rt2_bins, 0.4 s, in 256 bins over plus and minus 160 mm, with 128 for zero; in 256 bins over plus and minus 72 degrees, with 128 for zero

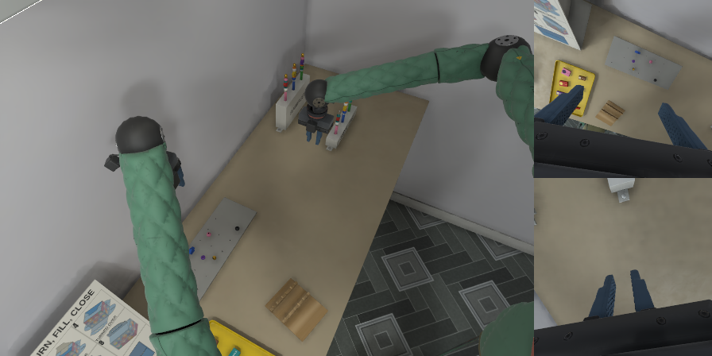R 663 -688 160, 0 0 -100, -99 15 0, 23. L 889 -150 421, 0 0 -100, 0 -100 0, 110. Base. Camera 501 207 1123, 22 -56 -80, -94 -33 -2

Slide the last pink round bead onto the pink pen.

0 166 191 113 128 128 128 201 128 128 128 128 128 128 0 128 128 128
